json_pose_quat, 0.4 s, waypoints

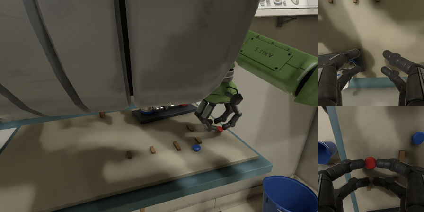R 409 -93 38, 0 0 -100, 0 100 0, 16, tips 18 -17 131, 18 15 131, -18 10 129, -18 -10 129. L 524 157 139, 0 0 -100, 0 100 0, 42, tips 18 29 146, 18 -29 147, -18 -29 146, -18 29 147. Base. Camera -35 187 336, 89 -21 -41, -24 -97 -3
{"right": {"position": [0.409, -0.093, 0.038], "rotation": [0.001, -0.001, -1.000, 0.000], "gripper": 0.016, "thumb": [0.018, -0.017, 0.131], "index": [0.018, 0.015, 0.131], "middle": [-0.018, 0.010, 0.129], "ring": [-0.018, -0.010, 0.129]}, "left": {"position": [0.524, 0.157, 0.139], "rotation": [0.001, -0.002, -1.000, -0.002], "gripper": 0.042, "thumb": [0.018, 0.029, 0.146], "index": [0.018, -0.029, 0.147], "middle": [-0.018, -0.029, 0.146], "ring": [-0.018, 0.029, 0.147]}, "base": [0.000, 0.000, 0.000]}

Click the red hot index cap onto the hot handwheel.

{"right": {"position": [0.461, -0.085, 0.076], "rotation": [0.002, -0.001, -1.000, 0.001], "gripper": 0.013, "thumb": [0.018, -0.016, 0.130], "index": [0.018, 0.013, 0.130], "middle": [-0.018, 0.013, 0.130], "ring": [-0.018, -0.013, 0.130]}, "left": {"index": [0.018, -0.029, 0.146], "middle": [-0.018, -0.029, 0.147], "ring": [-0.018, 0.029, 0.146]}}
